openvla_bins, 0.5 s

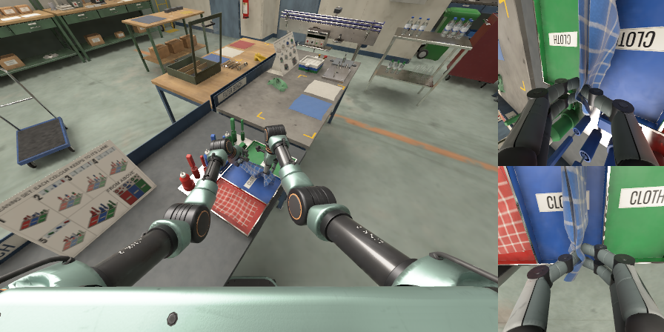R 100 27 826, 0 64 76, 55 -64 54, 0, tips 0 -8 145, 12 8 145, -12 7 145. L -30 -38 878, 34 15 93, -45 89 2, 0, tips 0 7 144, 12 -8 145, -12 -7 145. Base. Head 0 52. Camera 774, 0 -61 -79

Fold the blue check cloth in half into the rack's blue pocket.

146 101 137 147 136 122 0 128 128 128 128 128 128 128 128 128 143 105 134 145 128 121 0 128 128 128 128 128 128 128 128 128 128 128 128 128 128
